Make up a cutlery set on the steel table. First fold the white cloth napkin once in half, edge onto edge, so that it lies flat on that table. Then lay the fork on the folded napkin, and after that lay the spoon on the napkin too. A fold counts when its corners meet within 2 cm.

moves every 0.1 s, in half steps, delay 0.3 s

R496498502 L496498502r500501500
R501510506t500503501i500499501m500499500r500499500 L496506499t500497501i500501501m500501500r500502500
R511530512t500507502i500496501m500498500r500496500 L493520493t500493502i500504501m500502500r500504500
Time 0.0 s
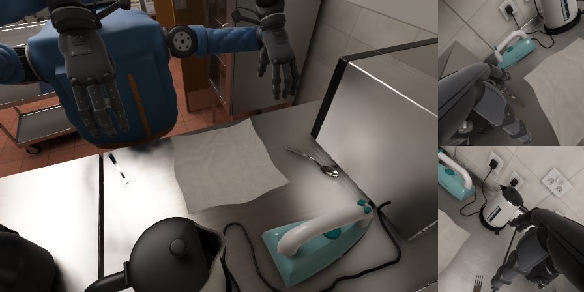C547 R448567338500600500534500406096t517487622i529606624m506607625r482607621e364539347 L534586392500600500466500594096t517513622i529394623m506393625r482393621e541586474

R521554519t500501500i500501500m500499500 L492536487t500499500i500499500m500501500
R529574525t500509502i500495501m500496500r501494500 L489548480t500491502i500505501m500504500r500505500
R534586528498502499500t500502500m500497500r500498500 L489554478498502499500t500498500m500503500r500502500
R533588530t500503500m500495500r500497500e541534497 L487558476m500505500r500503500
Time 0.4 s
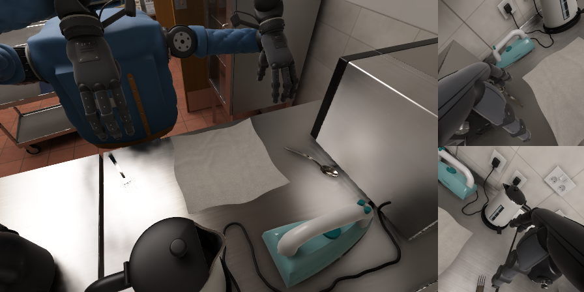C547 R450572340500600500534500406096t517491623i529603624m506606625r482604621e365540347 L533590391500600500466500594096t517509623i529397624m506394625r482396621e541588474

R534588531t500502500i500496500m500495500r500496500e542534500 L486558478t500498500i500504500m500505500r500504500
R534588531i500496500m500495500r500495500e547536503 L486558478i500504500m500505500r500505500
R533590530t500505500i500496500m500495500r500495500 L487558476t500495500i500504500m500505500r500505500
R533590530500502500500i500496500m500495500r500496500 L486560475500502500500t500496500i500504500m500505500r500504500
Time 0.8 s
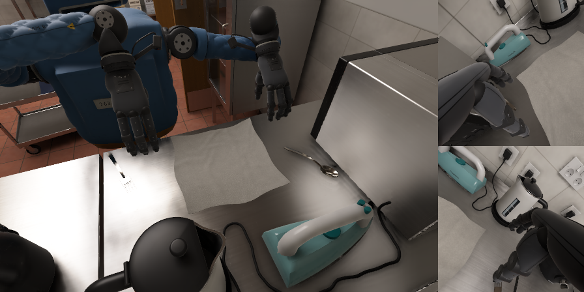C547 R458591346500600499533499406089t517495624i528599625m506602625r483600621e372547346 L532602386500600500467500594089t517505624i528401625m506399625r483400621e540597471

R534588528t500504500i500496500m500495500r500495500 L487556476t500496500i500504500m500505500r500505500
R534584528t500504500i500496500m500495500r500496500e545570505 L489556478t500496500i500504500m500505500r500505500
R529570525t500502500i500499500m500499500r500496500e538572505 L489546480t500498500i500501500m500501500
R520554521t500509500i500496500m500498500e531568505 L490534486498502499500t500491500i500504500m500502500r500502500
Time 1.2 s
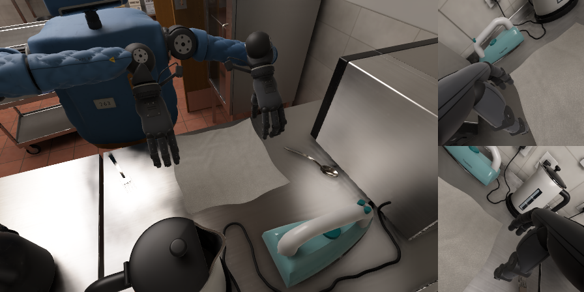C547 R466611352500600499532500405078t517500624i528594625m506595624r483594621e382556347 L529616380500600500467500595078t517500624i528406625m506405624r483406621e539603470

R511530512t500502500i500498500m500497500e519546504 L493518493t500498500i500502500m500503500r500501500
R501512506t500506500i500496500 Lt500493500i500504500
Rt500498500i500500499 L497496500t500485500i499509500m500507500
Ri500501500 Lt500502500i500499500m500501500
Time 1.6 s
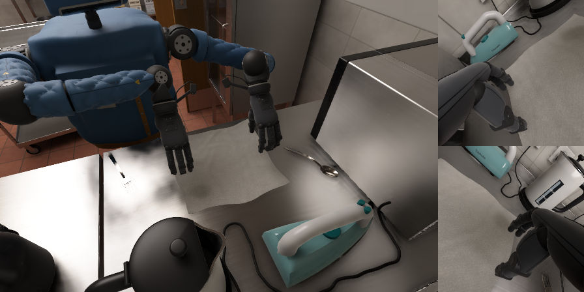C547 R471626357500600500532500405069t517506624i527590625m506592625r484590621e391570348 L528626376500600500468501595069t517495624i527410625m506408624r484410621e538608469

Ri500501500 Li500497500m500499500
hold
hold
R496494502 L495494504
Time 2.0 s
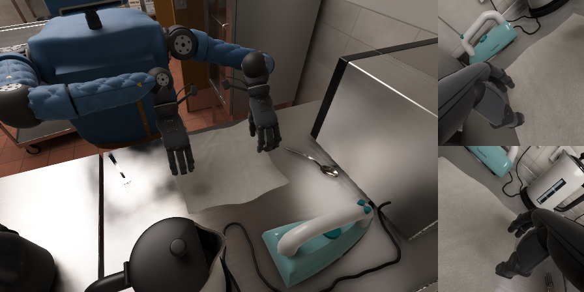C547 R472626357500600499532499405067t517505624i527589625m506589625r484590621e392572348 L527626376500600499468501595059t517488624i527414625m506413625r484410621e537609469

hold
hold
R497498500
hold
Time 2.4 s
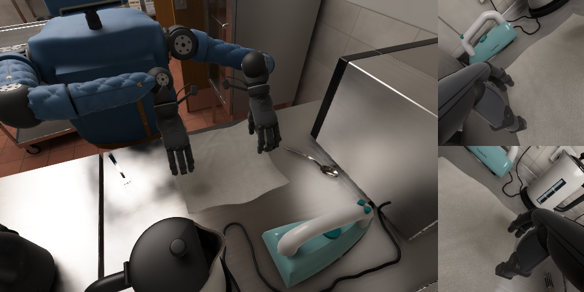C547 R472626357500600499532499405068t517505624i527589625m506589625r484590621e392572348 L527626376500600499468501595068t517495624i527411625m506411624r484410621e537609469

R497502500 L499500502
R497516500 L499516502
R497530500e504536498 L499530502
R497534500e504546498 L497534500
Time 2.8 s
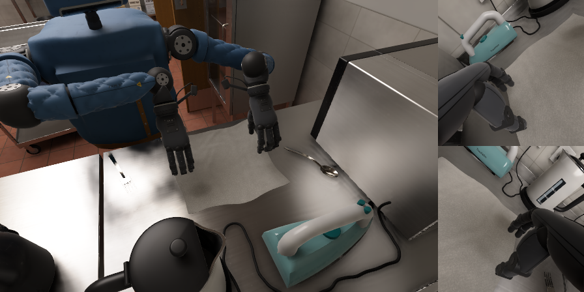C547 R472626357500600499532499405068t517505624i527589625m506589625r484590621e392572348 L527626376500600499468501595068t517495624i527411625m506411624r484410621e537609469

R496534502e501538498 L497532500
R494528501e500530500 L499528502
R496522502e500528500 L498522503
R496514502 L498512503
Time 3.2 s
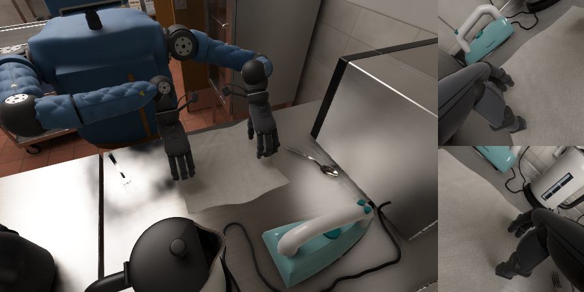C547 R472633357500600500532500405068t517505624i527589625m506589625r484590621e392578347 L527633376500600499468501595068t517495624i527411625m506411624r484410621e536612470

hold
Rt499499500 Lt500501500
hold
hold
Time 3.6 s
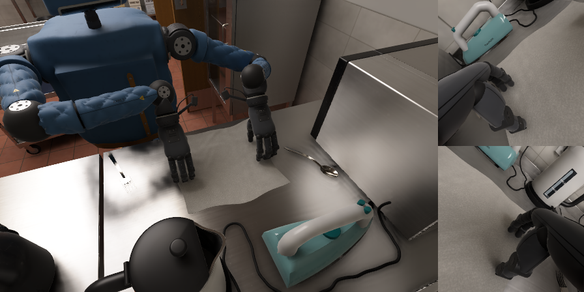C547 R471635357501600500532499405068t517505624i527589625m506589624r484590621e392582347 L527635376500600499468501595068t517496624i527411625m506411624r484410621e535613471

R496508502m500501501 L498508503t499500500
R496504502t500503500i500497500m500497501r500497500 L498504503t499497500i500502500m500503501r500503500
Rt500505500i500495500m500495501r500495500 Lt500495500i500504500m500505501r500505500
Lm500505500r500505500
Rt500505500i500495500m500495500r500495500 L496504502t500495500i500504500m500505500r500505500
Rt500505500i500495500m500495500r500495500 Lt500495500i500504500m500505500r500505500
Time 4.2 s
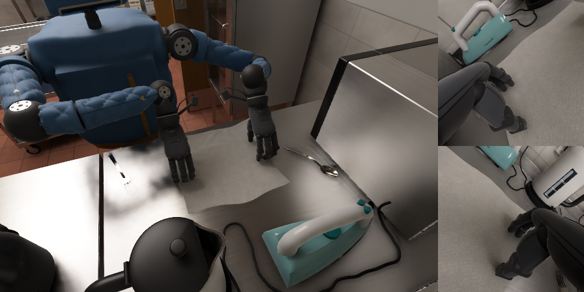C547 R472635357500600499532499405068t517504624i527588625m506589624r484589621e392582347 L527635376500600499468501595068t517496624i527411625m506411624r484411621e535613471

Rt500505500i500495500m500495500r500495500 Lt500495500i500504500m500505500r500505500
Rt500506500i500495500m500495500r500495500 Lt500495500i500504500m500505500r500505500
Ri500495500m500495500r500495500 Lt500494500i500505500m500505500r500505500
Rt500506500i500495500m500495500r500495500 Lm500505500r500505500
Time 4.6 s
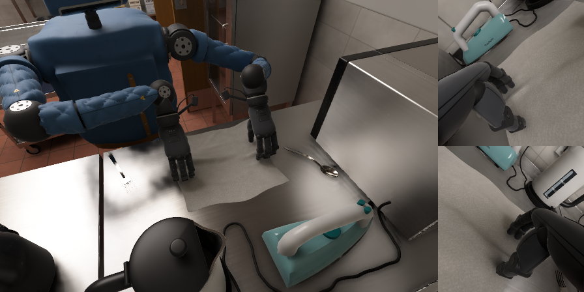C547 R471635357500600499532499405059t517507623i527582625m506583624r484583621e392582347 L527635376501600499468501595061t517493623i527415625m506417624r484417621e535613471

Ri500495500m500495500r500495500 Lt500494500i500505500m500505500r500505500
Rt500505500i500495500m500495500r500495500 Li500505500m500505500r500505500
Rt500505500i500495500m500496500r500495500 Lt500495500i500505500m500505500r500505500
Rt500505500i500495500m500496500r500495500 Lt500494500i500505500m500505500r500505500
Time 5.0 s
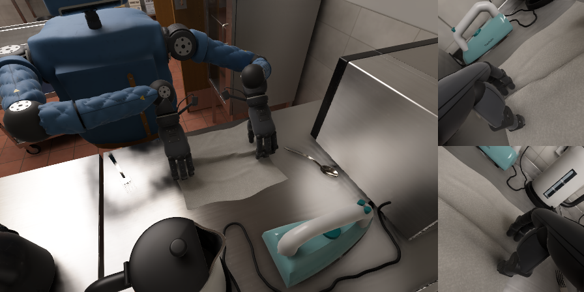C547 R471635357500600499532499405050t517511623i526577625m506577624r485577621e392582347 L527635376500600499468501595052t517490623i527420625m506423624r485423621e535613471

Rt500505500i500495500m500496500r500495500 Li499505500m500505500r500505500
Rt500505500i500495500m500496500r500495500 Lt500494500i499505500m500505500r500505500
Rt500505500i500495500m500496500r500495500 Li499505500m500505500r500505500
Rt500505500i500495500m500496500r500495500 Lt500494500i499506500m500505500r500505500
